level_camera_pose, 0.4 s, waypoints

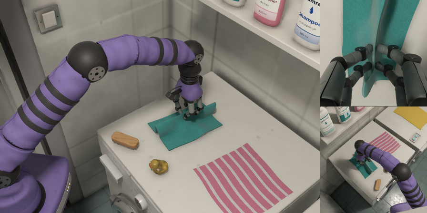R 80 873 848, 0 100 0, -62 0 78, 4, tips 18 -7 147, 18 13 146, -18 9 147, -18 -10 147. Camera 941, -1 71 71, 100 2 0
R520718462500600500438500578004t500500500i500500500m500500500r500500500

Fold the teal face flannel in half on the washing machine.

R517703466500600500438500578000t500511495i500486494m500484493r500516493
